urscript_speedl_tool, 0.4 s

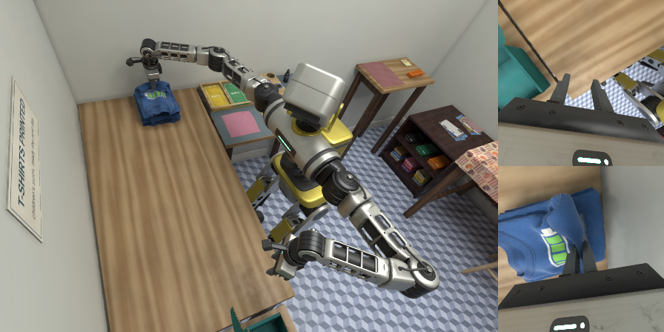R -328 907 1146, -6 99 14, -41 -15 90, 8. L 200 854 302, -24 97 9, 36 0 93, 40. Base. Camera 1028, 12 78 61, 99 -15 0

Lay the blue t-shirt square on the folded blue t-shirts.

speedl(in_tool([0.000, 0.012, 0.030, -0.05, 0.00, 0.01]), a=5) # right
rq_move(243) # right
speedl(in_tool([0.000, 0.000, 0.000, 0.00, 0.00, 0.00]), a=5) # left
rq_move(161) # left
set_base([0.000, 0.000, 0.000])
